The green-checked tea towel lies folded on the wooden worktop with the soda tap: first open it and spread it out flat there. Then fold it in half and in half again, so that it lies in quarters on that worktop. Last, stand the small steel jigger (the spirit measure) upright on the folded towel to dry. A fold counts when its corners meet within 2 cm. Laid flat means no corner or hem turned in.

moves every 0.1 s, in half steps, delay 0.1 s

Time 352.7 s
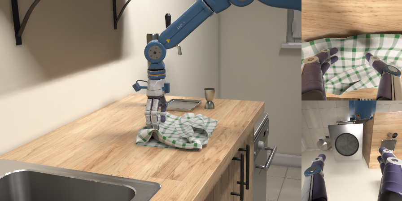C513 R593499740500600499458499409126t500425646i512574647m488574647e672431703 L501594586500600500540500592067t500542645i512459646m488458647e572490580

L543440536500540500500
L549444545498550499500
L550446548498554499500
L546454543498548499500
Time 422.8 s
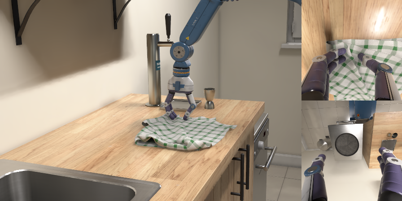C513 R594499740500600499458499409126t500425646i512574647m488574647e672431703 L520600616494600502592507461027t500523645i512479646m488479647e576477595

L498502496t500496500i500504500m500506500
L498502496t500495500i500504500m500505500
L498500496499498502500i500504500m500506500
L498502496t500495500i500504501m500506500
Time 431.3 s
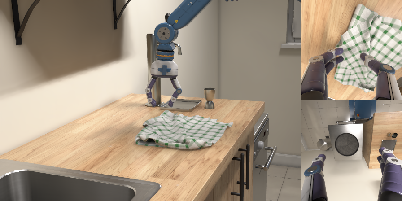C513 R593499740500600499458499409126t500425646i512574647m488574647e672431703 L504582597491600501600509500040t500529645i512472646m488472646e577473580

L496490478499490502500
hold
hold
L506496494
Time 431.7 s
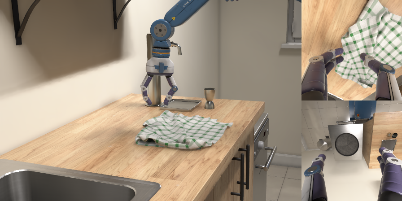C513 R593499740500600499458499409126t500425646i512574647m488574647e672431703 L501579593490599500599510509040t500529645i512472646m488472646e577474578

hold
hold
L499504502494510501500t500495500i500505500m500504500
L491510510488524499500
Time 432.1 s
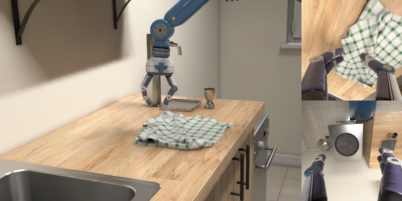C513 R593499740500600499458499409126t500425646i512574647m488574647e672431703 L500579593490599500599510508040t500529645i512472646m488472646e577474578

L485514519484536499500m500504500
L480518525481542499500i500501500m500501500
L483524525479546498500t500493498i500506499m500505499
L490530522482544498500t500498500i500502500m500501500
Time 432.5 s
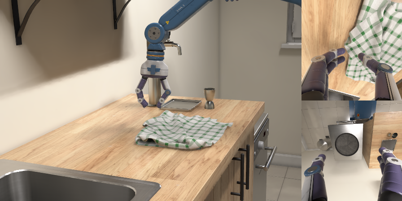C513 R593499740500600499458499409126t500425646i512574647m488574647e672431703 L495583598490599491598508479031t500524645i512476646m488476646e574480587

L495538514486534495500t500493498i500506499m500505499
L500544507491522496500t500502501i500499501m500500501
L511550502
L519550496498502496500
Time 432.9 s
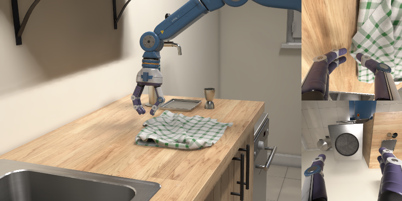C513 R593499740500600499458499409126t500425646i512574647m488574647e672431703 L491591602489598485591504458024t500520644i512480646m488479646e571491596

L526546493
L533542491i500499500
L536538490t500501500
L538532490
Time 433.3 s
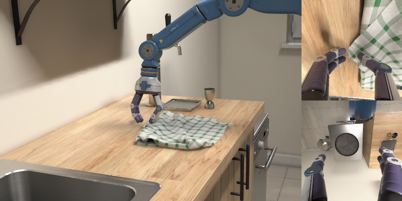C513 R593499740500600499458499409126t500425646i512574647m488574647e672431703 L490598603488598485590504457027t500522645i512478647m488478647e570499598

L538526490
L538518490
hold
hold
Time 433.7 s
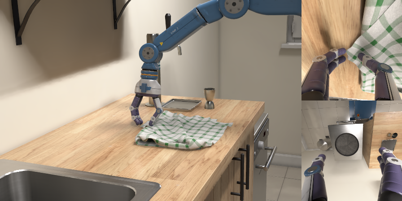C513 R594499740500600499458499409126t500425646i512574647m488574647e672431703 L489600603488598485590505457028t500523645i512478647m488478647e570501598

Lt500496500i500505500m500505500
hold
L541518489t500496500i500505500m500506500
Lt500496500i500506500m500506500
L542518487497500493500t500496500i500506500m500506500
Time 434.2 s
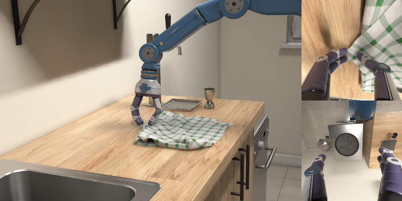C513 R593499740500600499458499409126t500425646i512574647m488574647e672431703 L489600603487598485590505457021t500520645i512482647m488482647e570501598

Lt500496501i500506500m500506500
L544518489t500496501i500506500m500506500
L544518489t500495500i500506500m500506500
L542518487t500494500i500506500m500506500
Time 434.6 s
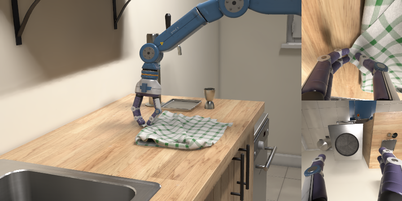C513 R593499740500600499458499409126t500425646i512574647m488574647e672431703 L490600603487598485590506457010t500515646i512487647m488489647e570500598

Lt500494500i500506500m500506500
Lt500494500i500506500m500506500
Lt500494499i500507499m500506499
Lt500493499i500507499
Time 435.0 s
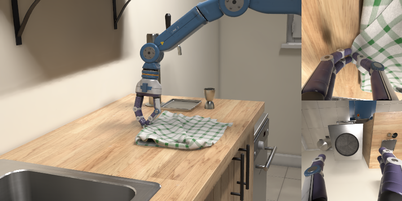C513 R593499740500600499458499409126t500425646i512574647m488574647e672431703 L490600603487598485590506457000t500509646i512492648m488495647e570499597

Lt500494499i500507499
Lt500498499i500503499
Lt500489494i500510495m500509496
Lt500481489i500517491m500516492
Lt500475485i500521488m500520489
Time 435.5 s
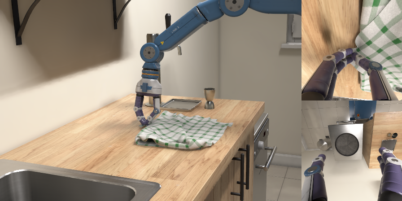C513 R594499740500600499458499409126t500425646i512574647m488574647e672431703 L490600603487598485590506457000t500507646i512495648m488498647e570499597

Li500521489m500518490
Lt500480488i500515492
Lt500483490i500512494m500515492
Lt500489495i500508497m500511495
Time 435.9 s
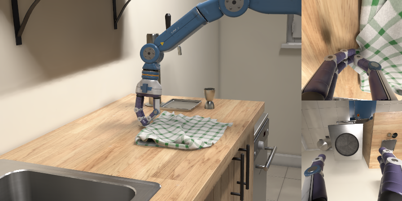C513 R593499740500600499458499409126t500425646i512574647m488574647e672431703 L490600603487598485590505457000t500502644i512501645m488500646e570499597

L538514490t500492496i500505498m500508496
L538508490499500494500t500491495i500506497m500509495
L538498490499498494500t500491495i500506497m500509496
L539484488501494496500
L544472489503490495500t500491496
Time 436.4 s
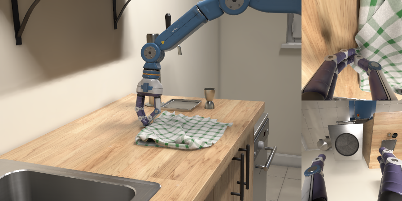C513 R593499740500600499458499409126t500425646i512574647m488574647e672431703 L491599602487598485590506457000t500503644i512500645m488499647e571497597

L545464487506486494500
L546460485509480494500
L543464486509480494500
L538472487507484493500
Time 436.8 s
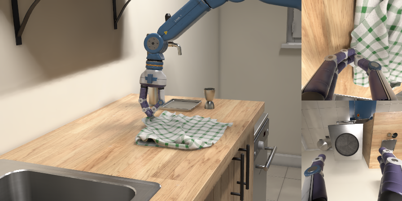C513 R593499740500600499458499409126t500425646i512574647m488574647e672431703 L495590601489599490594507467000t500503645i512500645m488499647e572486593

L527484489
hold
L509498494498498499500
Lt500489494i500508496m500511494
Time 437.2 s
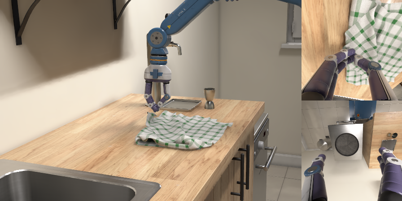C513 R593499740500600499458499409126t500425646i512574647m488574647e672431703 L500587601492599493596505473000t500503645i512500645m488499647e574481589

Lt500487492i500509495m500513493
Lt500502501i500495501m500497500
Li500495501
hold
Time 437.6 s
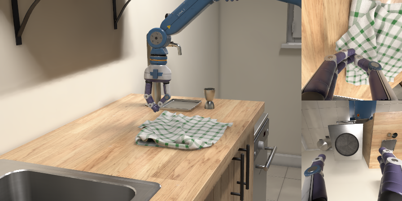C513 R593499740500600499458499409126t500425646i512574647m488574647e672431703 L500587601493599492596505474000t500503645i512499646m488498647e574481590

Lt500500499i500499500m500501499
Lt500499499
Lt500499499i500501500m500502499
Lt500499499i500501500m500502499
Lt500502500i500498501m500500499
Li500497501
Lt500501500
Li500498501m500501500
L506496494500502500500t500501500i500497501m500501500
L503494499497514501500t500508501i500491501m500494501
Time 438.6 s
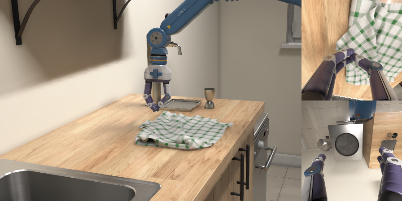C513 R593499740500600499458499409126t500425646i512574647m488574647e672431703 L500587601493599492596505474000t500504644i512498646m488497646e574481590

L498494503496526499500t500518501i500481502m500485501
L494496508494538501500t500519501i500482501m500483500
L494498513494546501500t500518500i500482500m500482500
L495498514493550500500t500510500i500489500
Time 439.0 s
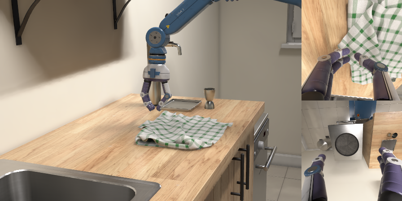C513 R593499740500600499458499409126t500425646i512574647m488574647e672431703 L498587603492599492590504457016t500518645i512484647m488486647e574482591

L497500512492550497500
L498506511492548497500
L502512508491548496500t500500501i500499500
L504516508489548495500
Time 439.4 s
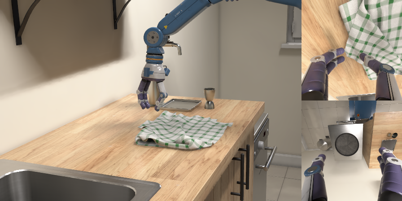C513 R593499740500600499458499409126t500425646i512574647m488574647e672431703 L495587606489599491569501427036t500528645i512474647m488475646e573485595

L508520506490544493500t500499500i500501500
L511520505490540493500m500501500
L516518501493530493500t500499500
L524516497494516494500
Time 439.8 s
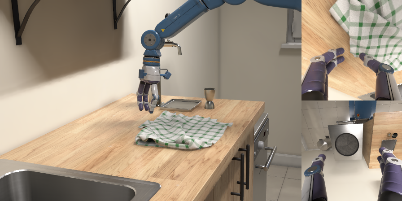C513 R593499740500600499458499409126t500425646i512574647m488574647e672431703 L491589609488598488541494409036t500527645i512474647m488474647e572490599

hold
hold
L533516486t500499500i500502500m500501500
L531528472507500493500t500497499i500503499m500502499
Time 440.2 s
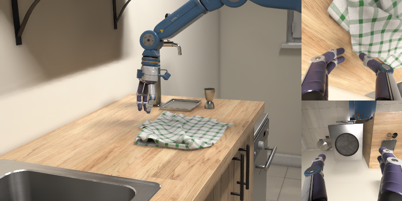C513 R593499740500600499458499409126t500425646i512574647m488574647e672431703 L490590610487598487534492406035t500526646i512475647m488475646e572492600

L528542461516500491500t500490497i500508498m500507498
L530554460516500491500t500497499i500503499m500502499
L531556468513498492500t500491498i500507499m500507499
L534548482t500500501i500500501m500500501
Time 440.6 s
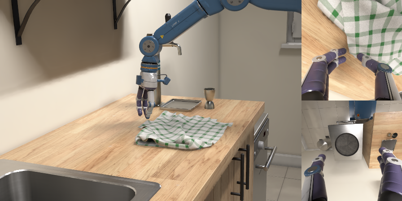C513 R593499740500600499458499409126t500425646i512574647m488574647e672431703 L490595606488599496534500406023t500520644i512480645m488479645e571495595

L534538492t500494499i500505499m500505500
L537526496t500504502i500497501m500498501
Lm500498501
Lt500506502i500495502
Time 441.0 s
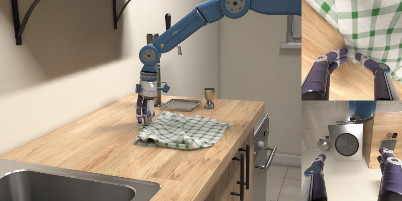C513 R593499740500600499458499409126t500425646i512574647m488574647e672431703 L489600605488599499535503406017t500517644i512483645m488482646e570500594

L538516490498500492500t500506502i500497501
L537518491
Lt500504501
Lt500504501
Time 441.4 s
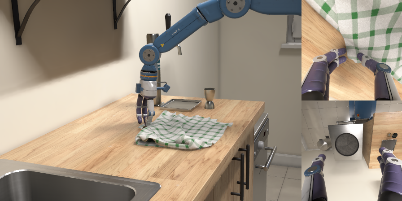C513 R594499740500600499458499409126t500425646i512574647m488574647e672431703 L489600604489599499534503406025t500522645i512479647m488479646e570500594

Li500501500
Lt500496500i500505500m500505500
Lt500495500
Lt500495500i500505500m500505500
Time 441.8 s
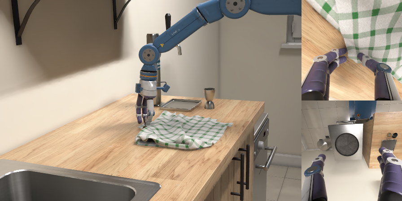C513 R594499740500600499458499409126t500425646i512574647m488574647e672431703 L489600605489599499534503406023t500521646i512481647m488481647e570500594

Lt500495500i500506500m500505500
L539520495t500495500m500505500
Lt500495500i500506500m500505500
L539520495t500495500i500506500m500505500
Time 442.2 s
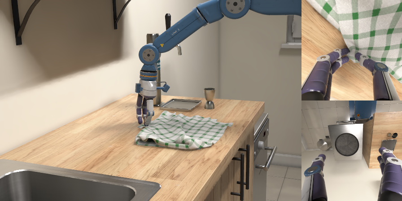C513 R594499740500600499458499409126t500425646i512574647m488574647e672431703 L489600605489599499534503406012t500515646i512486647m488487647e570500594

Lt500495500i500506500m500505500
L541520494t500495500i500506500m500505500
L542520495t500495500i500506500m500505500
Lt500494500i500506500m500505500
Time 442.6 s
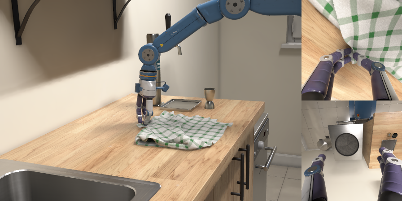C513 R594499740500600499458499409126t500425646i512574647m488574647e672431703 L489600606488599499534503406001t500510646i512492647m488492647e570501595

L543520493t500494500i500506500m500506500
Lt500498499i500507499m500506499
Lt500491496i500507497m500506497
Lt500481491i500514493m500513493
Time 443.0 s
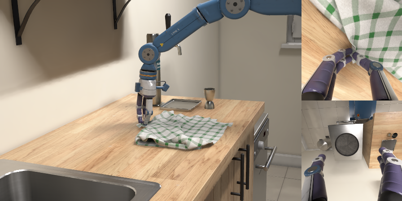C513 R594499740500600499458499409126t500425646i512574647m488574647e672431703 L489600606488599499534503406000t500510647i512494648m488495648e570501595

Lt500473485i500520489m500518490
Lt500473485i500521489m500518491
hold
hold
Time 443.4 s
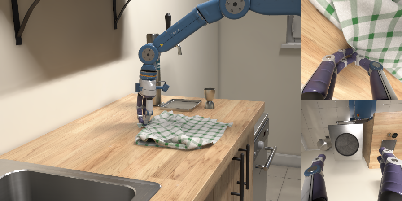C513 R594499740500600499458499409126t500425646i512574647m488574647e672431703 L489600606488599499534503406000t500504645i512495647m488503644e570501595

Lt500479487m500510494
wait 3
L543514490
L543504490
L543492490499494494500
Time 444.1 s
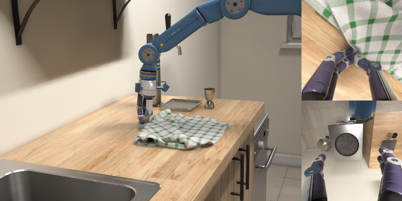C513 R593499740500600499458499409126t500425646i512574647m488574647e672431703 L489600606489599499534503406000t500503644i512495647m488504643e570500595

L546486490498490496500
L547478488497480498500t500485491i500516492m500506496
L546474485496474499500t500491495i500511495m500502499
L542476487496472499500t500492496
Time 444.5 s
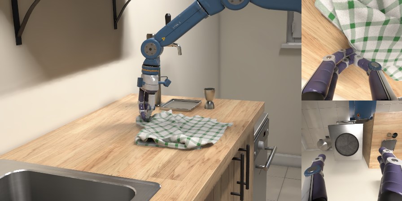C513 R593499740500600499458499409126t500425646i512574647m488574647e672431703 L491594605487599498541504409000t500503644i512495647m488504643e571492593

L537482489496476499500m500502499
L526490491
Li500511495
L510500492498498499500
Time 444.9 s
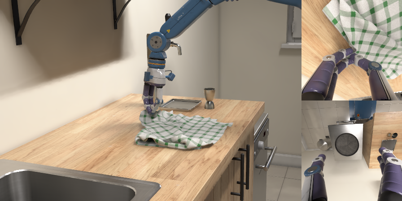C513 R593499740500600499458499409126t500425646i512574647m488574647e672431703 L496590604486599494554503416000t500503645i512495647m488503644e573484592

hold
hold
L519484493501486498500
L532472492504472498500
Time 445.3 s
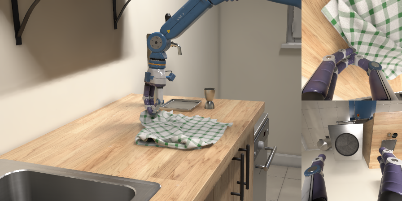C513 R593499740500600499458499409126t500425646i512574647m488574647e672431703 L496591604487599494555502416000t500503645i512495647m488503644e573484592

L543462490505458496500
L549460488505450496500
L551460489505446496500t500490495i500512495m500504499
L551464489502446497500
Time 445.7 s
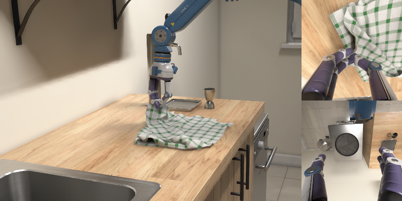C513 R593499740500600499458499409126t500425646i512574647m488574647e672431703 L504584604491599495575504434000t500503645i512495648m488503644e576475588

L550472490501446498500t500487493i500514493m500505497
L550480490500444500500t500491496i500511495m500502499
L550484490497444501500
L550488490496444502500t500490495i500512495m500503499
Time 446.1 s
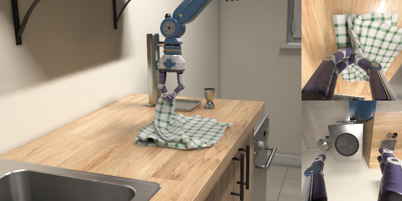C513 R593499740500600499458499409126t500425646i512574647m488574647e672431703 L513579603494600495594504468000t500503645i512495648m488503644e580467584

L550492490495444504500t500491496i500511495m500503499
L551498489496444507500t500490495i500512494m500504498
L554506488494444508500t500487493i500514493m500505497
L553514490493446510500t500485492i500516492m500507496
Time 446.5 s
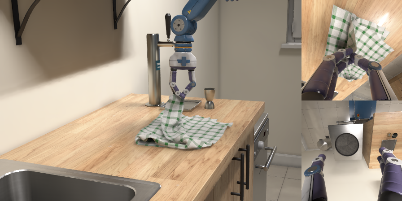C513 R593499740500600499458499409126t500425646i512574647m488574647e672431703 L523578602494599490600507507000t500503645i512495648m488503644e584461582

L553518490492448512500t500483490i500518491m500509495
L553520490491446513500t500482489i500519490m500510495
L554522488490446515500t500480488i500521489m500512494
L554524488490448518500
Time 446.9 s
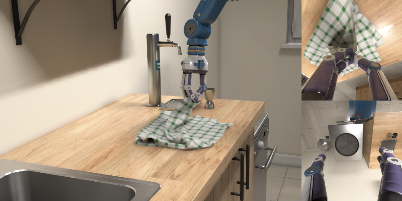C513 R593499740500600499458499409126t500425646i512574647m488574647e672431703 L533582601491598482589516543000t500502644i512495648m488503644e586459585

L551528489491448520500t500480488
L548530489491450520500
L543528490490458518500
L536522490493466514500t500483490i500519491m500509495
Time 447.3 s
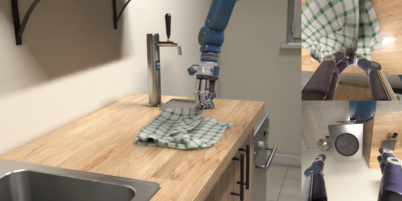C513 R593499740500600499458499409126t500425646i512574647m488574647e672431703 L542587600486595472565531570000t500502644i512495647m488504644e586459593

L523512491496480509500t500488493i500514493m500505497
Lt500492496i500511495m500502499
L506498492499498502500
hold
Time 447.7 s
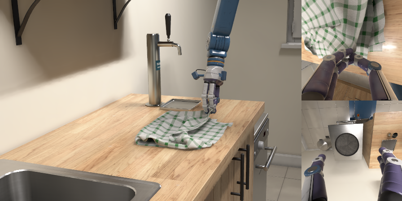C513 R593499740500600499458499409126t500425646i512574647m488574647e672431703 L546590599484593466551537577000t500502644i512495648m488503644e585460599

hold
hold
hold
L512504493
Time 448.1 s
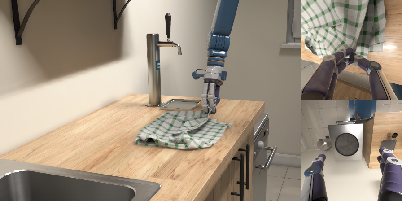C513 R593499740500600499458499409126t500425646i512574647m488574647e672431703 L546590599484593466551537577000t500503644i512495648m488503644e585460599

L517510492
L524516492
L527518492
L527518492
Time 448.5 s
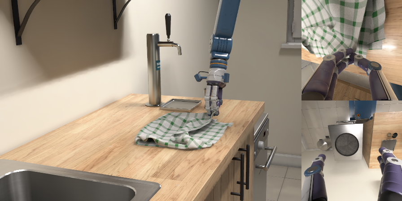C513 R593499740500600499458499409126t500425646i512574647m488574647e672431703 L549593599484593466551537578000t500503644i512495648m488503644e585461600

L527516492
L526514491
L524514492
L522512493
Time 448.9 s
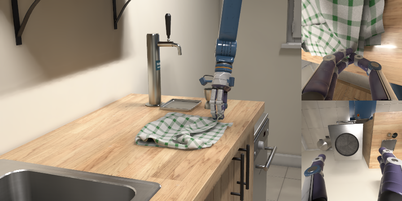C513 R593499740500600499458499409126t500425646i512574647m488574647e672431703 L553596598484593466551537578000t500503644i512495648m488503644e584463602

L517508492
L513504492
hold
hold
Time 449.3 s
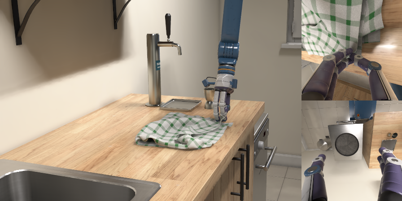C513 R593499740500600499458499409126t500425646i512574647m488574647e672431703 L555598598484593466551537578000t500503644i512495648m488503644e584464603

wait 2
Lt500494496i500509495m500501499
Lt500504499i500499498m500491501
Lt500515501i500488499m500480502
Lt500519501i500484499m500482502
Lt500520502i500483500m500484503
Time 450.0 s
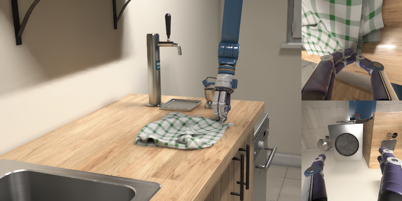C513 R593499740500600499458499409126t500425646i512574647m488574647e672431703 L555598598484593466551537578001t500510644i512490646m488494644e584464603

Lt500509500i500491500m500489501
Lt500503500i500497500m500493501
Lt500499500
hold
